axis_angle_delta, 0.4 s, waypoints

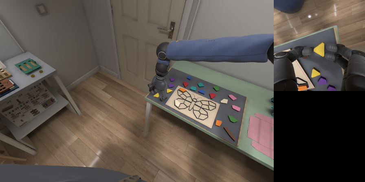R 712 149 15, 0 1 -100, 54 84 1, 37, tips 0 -31 159, 15 29 160, -15 29 160. Camera 129 31 715, 60 29 -75, 43 -90 0

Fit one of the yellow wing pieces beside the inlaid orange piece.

position: 0.0 0.0 0.0; gripper: 2.6; thumb: 0.0 0.7 0.0; index: 0.0 -0.5 0.0; middle: 0.0 -0.5 0.0
